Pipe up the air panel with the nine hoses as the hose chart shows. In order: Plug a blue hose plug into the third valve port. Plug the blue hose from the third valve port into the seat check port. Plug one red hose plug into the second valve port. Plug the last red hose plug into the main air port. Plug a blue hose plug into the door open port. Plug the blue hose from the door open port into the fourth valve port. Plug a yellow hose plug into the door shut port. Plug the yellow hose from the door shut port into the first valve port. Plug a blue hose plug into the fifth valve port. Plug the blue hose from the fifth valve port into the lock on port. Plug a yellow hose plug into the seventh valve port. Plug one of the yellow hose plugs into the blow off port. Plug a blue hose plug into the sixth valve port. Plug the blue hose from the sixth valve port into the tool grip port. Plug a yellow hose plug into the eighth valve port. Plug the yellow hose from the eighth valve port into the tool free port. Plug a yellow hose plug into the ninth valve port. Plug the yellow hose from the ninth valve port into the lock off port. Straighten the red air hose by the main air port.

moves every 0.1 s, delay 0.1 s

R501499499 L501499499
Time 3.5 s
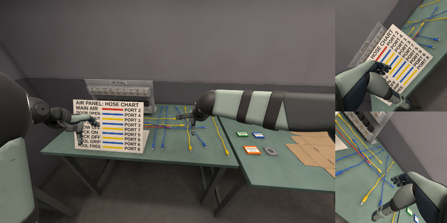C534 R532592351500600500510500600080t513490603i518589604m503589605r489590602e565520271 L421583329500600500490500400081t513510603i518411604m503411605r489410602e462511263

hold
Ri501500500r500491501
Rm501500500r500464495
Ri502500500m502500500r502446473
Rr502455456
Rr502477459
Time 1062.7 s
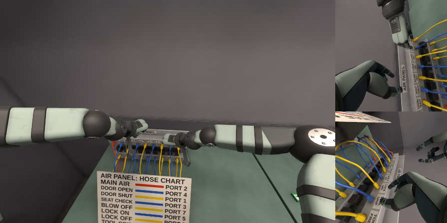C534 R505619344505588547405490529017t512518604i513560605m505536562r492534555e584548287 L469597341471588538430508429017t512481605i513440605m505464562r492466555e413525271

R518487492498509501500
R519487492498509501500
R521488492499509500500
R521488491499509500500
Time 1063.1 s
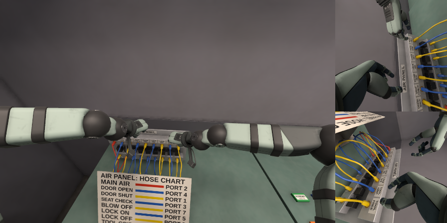C534 R512614342509589545409489540017t512518604i513560605m505536562r492534555e588545283 L469596341471588538430508429017t512481605i513440605m505464562r492466555e413525271

R521488491498509500500
R521487491498509500500
R522488492499509500500
R522488492499509501500e512496487
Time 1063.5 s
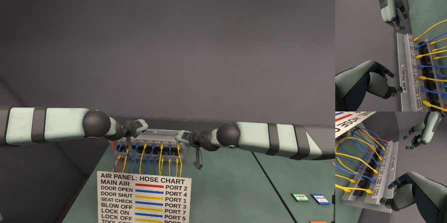C534 R522609339515590541415490551017t512518604i513560605m505536562r492534555e592540278 L469596341471588538430508429017t512481605i513440605m505464562r492466555e413525271

R522489492499509501500
R524489492499509500500
R525489492498509500500
R524489491498509500500
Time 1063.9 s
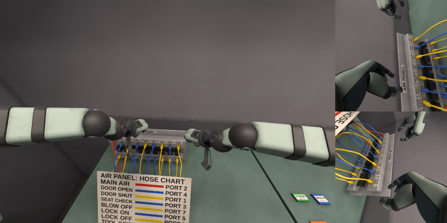C534 R532605336519591538422490562017t512518604i513560605m505536562r492534555e597538271 L469596341471588538430508429017t512481605i513440605m505464562r492466555e413525271

R524490491499509500500
R522491492499508500500
R520493494499507500500
R515495496499506500500
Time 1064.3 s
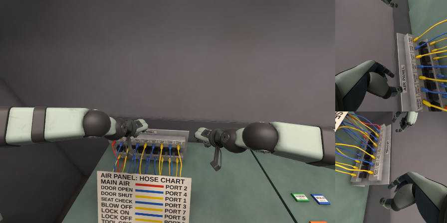C534 R541601333523591533431491572017t512518604i513560605m505536562r492534555e602536265 L469596342471588538430508429017t512481605i513440605m505464562r492466555e413525271

R511497497499504500500
R506497497
hold
hold
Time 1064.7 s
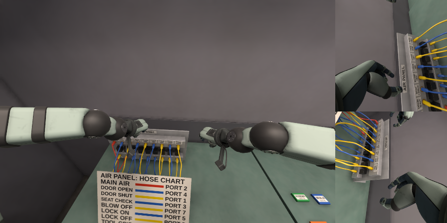C534 R546600332524592531434492575017t512518604i513560605m505536562r492534555e604535262 L469596342471588538430508429017t512481605i513440605m505464562r492466555e413525271

R499500499
Lt500498500i500501500
L497501498i500502500
L492502498501501499500t501493499i501506499
L487502499501503499500t500499500i500501500
L482501499501504499500t500498500i500501500
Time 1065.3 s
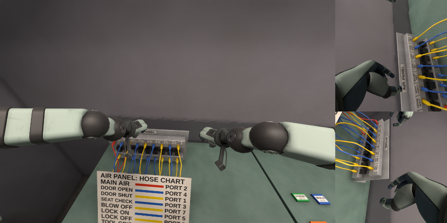C534 R545600332524592531434492575017t512518604i513560605m505536562r492534555e604535262 L467597341472588538429508430014t513479605i513442605m505464562r492466555e411526270

L477501499501504498500t500492498i500507498m500500499r500500499
L473501499501505498500t499500500i500501500m500500501r500500501e463529488
L472503499502506498500t500494499i500506499m500500499r500500499e461539489
L472504500502506498500t500504501i500497501m500500501r500500501e464542488
